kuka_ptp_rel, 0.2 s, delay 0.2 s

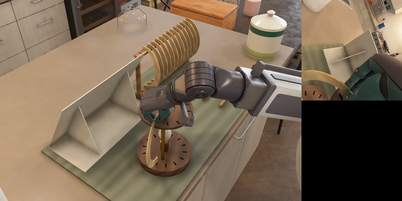R joints -31 109 29 -29 -79 12, 580 216 1182, 7 -35 -93, 98 18 0, 0, tips 15 41 121, 23 58 122, 7 54 123, -8 28 64, -17 31 56. Torso joints 709. Base. Camera 358 812 1776, 28 -72 -64, -93 -36 -1

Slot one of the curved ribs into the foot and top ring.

PTP_REL {A1 -0.16, A2 0.03, A3 -1.0, A4 0.07, A5 -0.01, A6 0.89}
GRIP(0.0)
